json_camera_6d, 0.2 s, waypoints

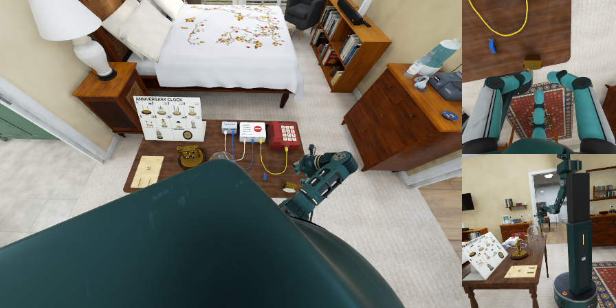R 354 105 760, 7 49 87, 74 56 -38, 33, tips 0 -25 153, 22 12 153, -22 12 152. Base. Head 64 60. Camera 919, 0 -50 -87
{"arm": {"position": [0.354, 0.105, 0.760], "rotation": [0.671, -0.668, 0.322, 0.738, 0.560, -0.377], "gripper": 0.033, "thumb": [0.000, -0.025, 0.153], "index": [0.022, 0.012, 0.153], "middle": [-0.022, 0.012, 0.152]}, "base": [0.000, 0.000, 0.000], "head": [1.118, 1.048]}

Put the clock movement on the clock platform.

{"arm": {"position": [0.342, 0.100, 0.759], "rotation": [0.695, -0.630, 0.346, 0.719, 0.597, -0.357], "gripper": 0.033, "thumb": [0.000, -0.025, 0.153], "index": [0.023, 0.013, 0.152], "middle": [-0.022, 0.013, 0.152]}, "base": [0.000, 0.000, 0.000], "head": [1.118, 1.048]}
